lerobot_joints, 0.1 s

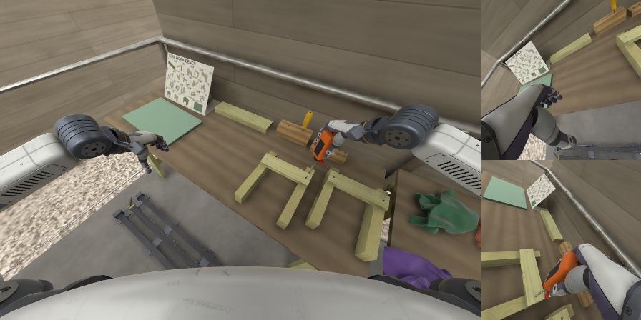R joints 39 76 -37 125 66 -57 35, 498 -281 281, 7 16 -99, 97 24 10, 39, tips 11 15 128, 20 70 129, 2 68 125, -10 42 58, -22 41 53. L joints 37 74 -37 129 60 -67 36, 469 285 253, 0 0 -100, -97 26 0, 82, tips 15 2 124, 21 -95 126, 4 -96 125, -12 -96 122, -27 -92 108. Torso joints 740. Base. Head 0 52. Camera 126 0 684, 62 0 -79, 0 -100 0
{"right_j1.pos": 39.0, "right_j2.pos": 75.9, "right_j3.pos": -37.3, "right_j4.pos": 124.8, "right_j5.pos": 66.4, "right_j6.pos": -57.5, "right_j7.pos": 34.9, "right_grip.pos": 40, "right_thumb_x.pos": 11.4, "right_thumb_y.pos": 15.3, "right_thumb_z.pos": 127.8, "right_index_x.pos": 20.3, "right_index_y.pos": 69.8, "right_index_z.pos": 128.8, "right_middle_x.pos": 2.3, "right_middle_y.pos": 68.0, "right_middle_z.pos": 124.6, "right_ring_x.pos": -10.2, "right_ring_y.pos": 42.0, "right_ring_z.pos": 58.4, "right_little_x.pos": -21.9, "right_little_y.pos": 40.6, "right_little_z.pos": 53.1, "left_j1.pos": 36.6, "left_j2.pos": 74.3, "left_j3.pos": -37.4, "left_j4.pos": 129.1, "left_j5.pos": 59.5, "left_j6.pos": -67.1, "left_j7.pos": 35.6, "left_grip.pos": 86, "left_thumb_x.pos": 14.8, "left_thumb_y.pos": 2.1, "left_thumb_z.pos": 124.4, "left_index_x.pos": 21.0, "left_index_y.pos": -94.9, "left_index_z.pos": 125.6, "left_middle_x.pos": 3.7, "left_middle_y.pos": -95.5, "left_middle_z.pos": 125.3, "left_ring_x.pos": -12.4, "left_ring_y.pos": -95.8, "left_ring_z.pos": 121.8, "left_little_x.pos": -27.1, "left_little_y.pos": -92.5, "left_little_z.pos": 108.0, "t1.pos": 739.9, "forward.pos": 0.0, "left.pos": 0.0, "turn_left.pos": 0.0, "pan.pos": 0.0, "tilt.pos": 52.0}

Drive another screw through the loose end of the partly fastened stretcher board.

{"right_j1.pos": 38.1, "right_j2.pos": 76.0, "right_j3.pos": -37.6, "right_j4.pos": 124.7, "right_j5.pos": 65.5, "right_j6.pos": -56.5, "right_j7.pos": 35.2, "right_grip.pos": 24, "right_thumb_x.pos": 11.5, "right_thumb_y.pos": 35.8, "right_thumb_z.pos": 126.7, "right_index_x.pos": 20.1, "right_index_y.pos": 61.6, "right_index_z.pos": 127.7, "right_middle_x.pos": 3.7, "right_middle_y.pos": 52.9, "right_middle_z.pos": 118.4, "right_ring_x.pos": -10.0, "right_ring_y.pos": 42.3, "right_ring_z.pos": 58.0, "right_little_x.pos": -21.7, "right_little_y.pos": 40.6, "right_little_z.pos": 53.0, "left_j1.pos": 36.6, "left_j2.pos": 74.4, "left_j3.pos": -37.4, "left_j4.pos": 129.2, "left_j5.pos": 59.5, "left_j6.pos": -67.0, "left_j7.pos": 35.7, "left_grip.pos": 86, "left_thumb_x.pos": 14.8, "left_thumb_y.pos": 2.1, "left_thumb_z.pos": 124.4, "left_index_x.pos": 21.0, "left_index_y.pos": -95.4, "left_index_z.pos": 125.7, "left_middle_x.pos": 3.7, "left_middle_y.pos": -95.4, "left_middle_z.pos": 125.5, "left_ring_x.pos": -12.4, "left_ring_y.pos": -96.0, "left_ring_z.pos": 121.8, "left_little_x.pos": -28.0, "left_little_y.pos": -96.0, "left_little_z.pos": 106.3, "t1.pos": 740.0, "forward.pos": 0.0, "left.pos": 0.0, "turn_left.pos": 0.0, "pan.pos": -0.2, "tilt.pos": 52.0}
